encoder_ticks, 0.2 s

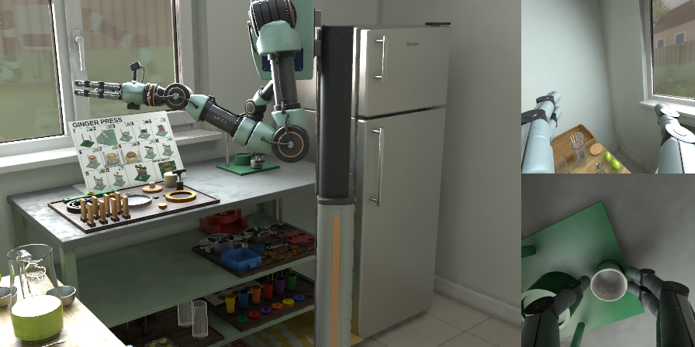R joints -33 61 57 86 -47 -150, 171 -689 46, 0 0 -100, -36 93 0, 49, tips 0 -33 145, 12 33 147, -12 33 147. L joints -14 8 132 -3 -23 91, 548 249 467, 100 -2 9, -1 -98 -18, 126, tips 0 75 145, 12 -74 147, -12 -74 147. Torso joints 945. Base. Camera 24 1784 650, 5 -96 -26, -100 -5 -1
1677,2739,2702,3022,1509,336,49,0,-33,145,12,33,147,-12,33,147,1886,2141,3548,2009,1790,3082,126,0,75,145,12,-74,147,-12,-74,147,945,0,0,2048

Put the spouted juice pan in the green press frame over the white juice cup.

1620,2782,2745,3067,1531,360,67,0,-46,145,12,45,147,-12,45,147,1886,2141,3548,2009,1790,3082,126,0,75,145,12,-74,147,-12,-74,147,945,0,0,2048
